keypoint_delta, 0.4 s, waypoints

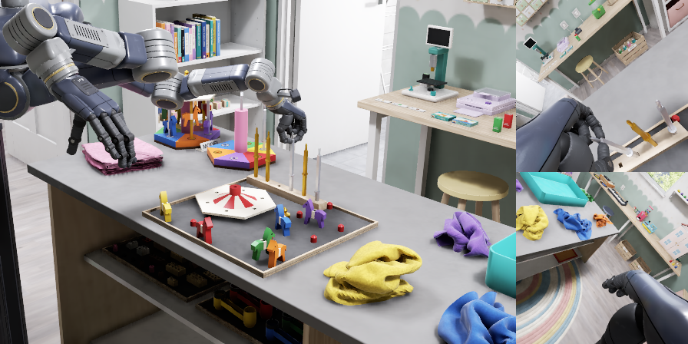R -264 431 1226, 1 100 0, 93 -1 -37, 96, tips 15 -12 123, 21 106 124, 4 106 125, -13 107 122, -28 104 102. L 107 651 1956, 0 100 0, -72 0 -69, 0, tips 18 -35 106, 19 -55 108, 7 -43 72, -10 -40 63, -21 -39 57. Base. Camera 816, 1 35 94, 100 -2 0

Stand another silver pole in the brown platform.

R500500500499500500499500500 L486414527496500498503499504t499496498i501504498m500500495r500500496l501500497 B500500500
